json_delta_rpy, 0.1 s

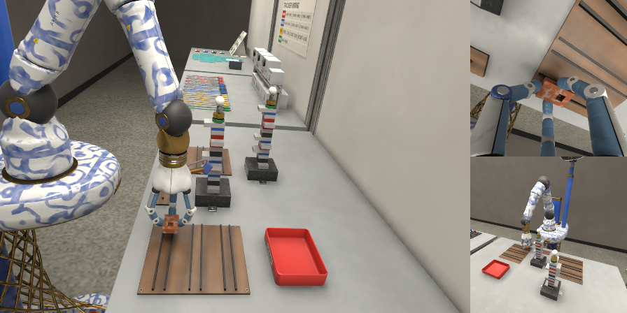R 384 -99 48, -1 -1 -100, 1 -100 1, 31, tips 0 -21 145, 22 11 147, -22 11 146. Base. Camera 441 -706 513, 12 89 -43, 99 -8 10

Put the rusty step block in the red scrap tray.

{"arm": {"position": {"x": 21.0, "y": -7.6, "z": 2.3}, "rotation": {"roll": 0.0, "pitch": 0.0, "yaw": 3.3}, "grip": 0.11, "index": {"index_x": -0.2, "index_y": 1.9, "index_z": 0.1}, "middle": {"middle_x": 0.3, "middle_y": 1.9, "middle_z": 0.1}}}
